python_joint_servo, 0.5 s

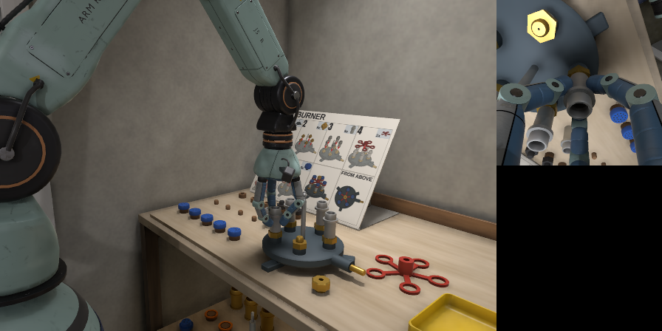R joints 2 22 112 0 37 -120, 428 -12 95, -1 0 -100, -48 88 0, 17, tips 0 -16 146, 14 8 146, -14 8 146. Torso joints 255. Camera -91 -538 379, 63 74 -23, 76 -65 0
arm.servo_j([0.027, 0.384, 1.961, 0.004, 0.654, -2.097])
arm.gripper.move(0.017)
arm.move_thumb(0.000, -0.016, 0.146)
arm.move_index(0.014, 0.008, 0.146)
arm.move_middle(-0.014, 0.008, 0.146)
torso.move(0.255)

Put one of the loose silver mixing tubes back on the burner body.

arm.servo_j([0.027, 0.373, 1.959, 0.004, 0.666, -2.097])
arm.gripper.move(0.025)
arm.move_thumb(0.000, -0.021, 0.147)
arm.move_index(0.019, 0.011, 0.147)
arm.move_middle(-0.018, 0.011, 0.147)
